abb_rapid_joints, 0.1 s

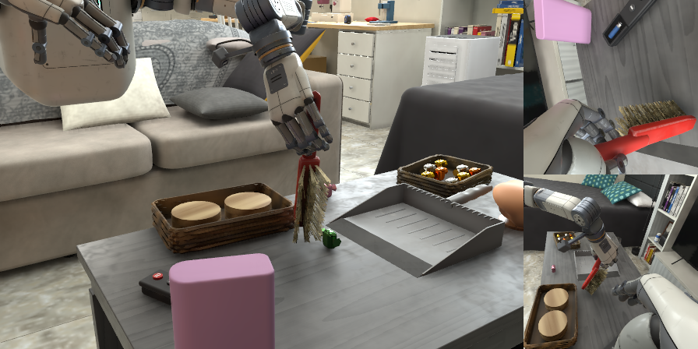R joints 74 52 -56 110 -68 71 -173, 370 -53 362, -36 31 -88, 56 83 6, 96, tips 15 -12 123, 21 106 124, 4 106 125, -13 107 122, -28 104 102. L joints 64 60 -69 112 -129 83 170, 452 285 210, 6 66 -75, -66 59 47, 16, tips 21 -36 123, 24 -70 125, 4 -64 122, -12 -79 122, -28 -81 109. Torso joints 361. Camera 1114 -206 427, -81 48 -32, 51 86 -1
T_ROB_R: MoveAbsJ [73.9,52.2,-56.5,109.5,-68.0,71.1,-172.7], vmax, fine, tool0;
T_ROB_R: g_MoveTo 96.0;
T_ROB_R: Set_thumb [14.9,-12.0,123.1];
T_ROB_R: Set_index [21.1,105.6,124.2];
T_ROB_R: Set_middle [4.0,106.2,125.3];
T_ROB_R: Set_ring [-12.5,106.7,121.6];
T_ROB_R: Set_little [-28.1,104.4,102.2];
T_ROB_L: MoveAbsJ [64.2,60.3,-68.9,112.2,-128.7,83.4,170.4], vmax, fine, tool0;
T_ROB_L: g_MoveTo 15.8;
T_ROB_L: Set_thumb [20.6,-36.2,122.9];
T_ROB_L: Set_index [23.8,-70.2,124.7];
T_ROB_L: Set_middle [4.0,-63.7,122.1];
T_ROB_L: Set_ring [-12.4,-79.0,121.7];
T_ROB_L: Set_little [-27.6,-81.0,109.3];
Set_torso [360.8];

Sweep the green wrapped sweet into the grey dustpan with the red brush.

T_ROB_R: MoveAbsJ [74.0,52.2,-56.4,109.5,-67.9,71.1,-172.7], vmax, fine, tool0;
T_ROB_L: MoveAbsJ [54.8,52.9,-55.2,107.2,-136.0,93.3,172.6], vmax, fine, tool0;
T_ROB_L: g_MoveTo 0.8;
T_ROB_L: Set_thumb [20.8,-61.5,110.6];
T_ROB_L: Set_index [22.5,-56.8,121.2];
T_ROB_L: Set_middle [4.5,-53.6,117.8];
T_ROB_L: Set_ring [-12.4,-78.9,121.6];
T_ROB_L: Set_little [-27.3,-81.6,109.3];
Set_torso [359.8];
